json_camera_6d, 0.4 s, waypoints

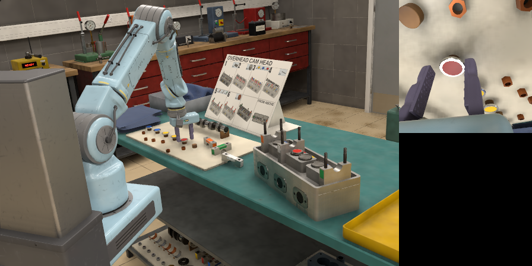R -73 19 1541, 9 94 32, -94 19 -30, 40. Base. Camera 535, -9 -94 -32
{"arm": {"position": [-0.073, 0.019, 1.541], "rotation": [0.339, 0.271, -0.901, -0.937, 0.188, -0.296], "gripper": 0.040}, "base": [0.000, 0.000, 0.000]}

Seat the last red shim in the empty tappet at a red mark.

{"arm": {"position": [-0.073, 0.020, 1.541], "rotation": [0.339, 0.271, -0.901, -0.937, 0.188, -0.295], "gripper": 0.000}, "base": [0.000, 0.000, 0.000]}
